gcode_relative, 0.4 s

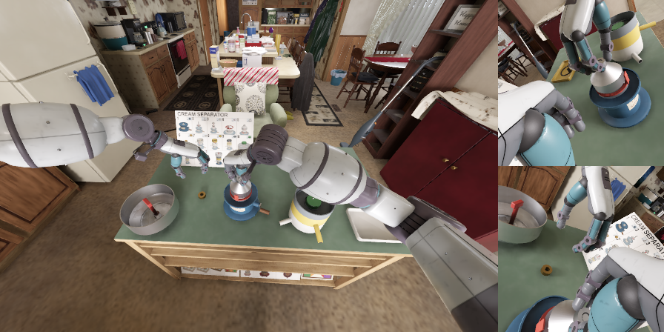R 608 42 970, 6 -3 -100, 64 76 2, 19, tips 22 37 153, 30 72 153, 5 80 154. L 654 228 963, 0 0 -100, -38 92 0, 60, tips 21 -18 153, 30 -98 154, 6 -98 155. Base. Head 0 45. Camera 190 0 1459, 71 0 -71, 0 -100 0

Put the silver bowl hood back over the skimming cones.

T1 G91 G1 X-0.4 Y0.7 Z-8.3 A0.0 B0.0 C0.0 S4.1
